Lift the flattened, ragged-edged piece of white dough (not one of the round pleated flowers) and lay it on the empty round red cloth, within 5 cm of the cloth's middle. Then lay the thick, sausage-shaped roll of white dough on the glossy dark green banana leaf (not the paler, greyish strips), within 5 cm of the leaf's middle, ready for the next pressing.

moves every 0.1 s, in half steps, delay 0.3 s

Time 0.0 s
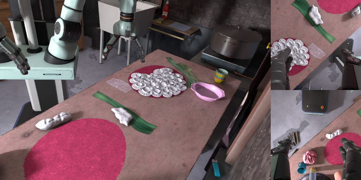C536 R390600396500600500599500516152t500408677i515590678m485590678e318522449 L497611462500600500401500484152t500592677i515409678m485409678e448512529

hold
L501506491t500496500i500504500m500504500
L501514475500498500500t500493500i500508500m500508500
L502528453500492500500t500490500i500510500m500510500
L503540430500484500500t500490500i500510500m500510500
L504548417500478500500t500491500i500510500m500510500
L504552412498474499500t500493500i500510500m500510500
L504556412498472499500t500494500i500510500m500510500
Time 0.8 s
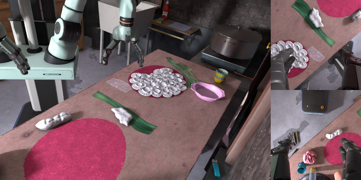C536 R389600396500600500599500516152t500408677i515590678m485590678e318522449 L498616454500600500402500480141t500583677i515419678m485419678e451513525

L504558412498472499500t500494500i500510500m500510500
L505564415498472499500t500493500i500511500m500511500
L505572422498472499500t500493500i500510500m500510500
L503580439498474499500t500492500i500504500m500504500
L502586457498480499500t500492500i500503500m500503500
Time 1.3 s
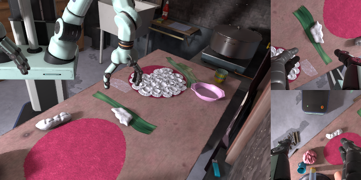C536 R390600396500600500599500516152t500408677i515590678m485590678e318522449 L499629433499600501409500458116t500572677i515434678m485434678e464520504

L501576475497488498500t500503500i500501500m500501500
L501558491t500497500i500508500m500508500
L500534500t500500499i500501500m500501500
Lt500495500
Lt500496500
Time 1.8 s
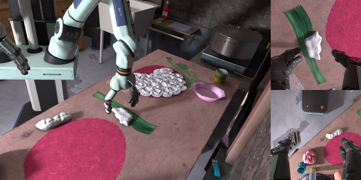C536 R390600396500600500599500516152t500408677i515590678m485590678e318522449 L499652418499600501419500441099t500564677i515443678m485443678e472530485

hold
Lt500500499
L503502499t500498500i500504500m500504500
L507504500t500495500
L509506501i500505500m500505500
L509508501i500505500m500505500
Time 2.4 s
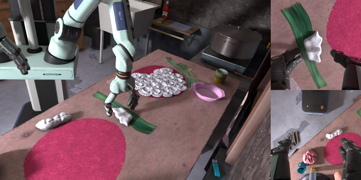C536 R390600396500600500599500516152t500408677i515590678m485590678e318523449 L499655418500600500419500441092t500559677i515444678m485444678e473531484

L508508498t500496500
L508506498t500495500i500504500m500504500
L510506499t500499500i500501500m500501500
L507508500t500499500
L503510499
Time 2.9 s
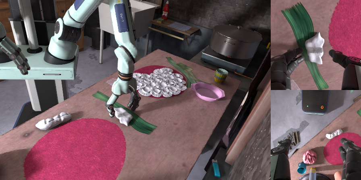C536 R390600396500600500599500516152t500408677i515590678m485590678e318522449 L502656418500600500419500441081t500553677i515450678m485450678e474533483

L500510500
L499510502
L501512503
L500512500
L500512500
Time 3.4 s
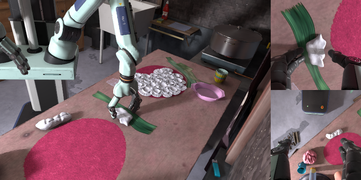C536 R390600396500600500599500516152t500408677i515590678m485590678e318522449 L503659418500600500419500441077t500551677i515452678m485452678e475534482

L500510500
L500500500i500499500m500499500
hold
hold
hold
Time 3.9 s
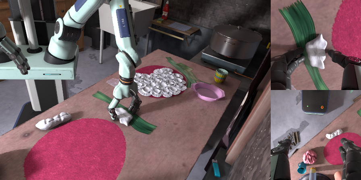C536 R389600396500600500599500516152t500408677i515590678m485590678e318522449 L503661418500600500420500441077t500551677i515452678m485452678e475535481

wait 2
L499498502
Lt500498500i500502500m500502500
Lt500495500i500505500m500505500
Lt500492500i500509500m500509500
Lt500490500i500511500m500511500
Lt500489500i500511500m500511500
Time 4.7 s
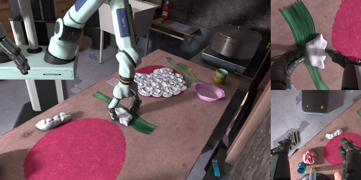C536 R390600396500600500599500516152t500408677i515590678m485590678e318523449 L503661418500600500419500441077t500550677i515451678m485451678e475535481

Lt500489500i500511500m500511500
Lt500488500i500512500m500511500
Lt500487500i500513500m500512500
Lt500494499i500505499m500504499
Lt500490497i500508498m500508498
